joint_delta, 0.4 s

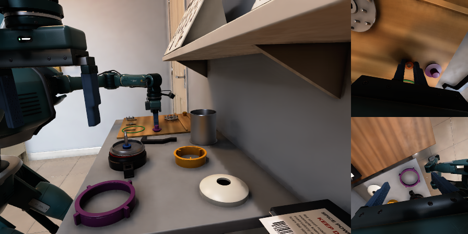R joints 152 78 -120 110 -67 115 136, 331 -395 219, 0 0 -100, -98 21 0, 110. L joints 89 42 -89 90 -91 91 -132, 509 212 20, 0 0 -100, 0 -100 0, 22. Torso joints 272. Base. Camera 466 -706 286, 14 96 -25, 99 -16 -4

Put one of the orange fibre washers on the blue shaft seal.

R500500500499500500500500 L530486517506523537492492 B500500500
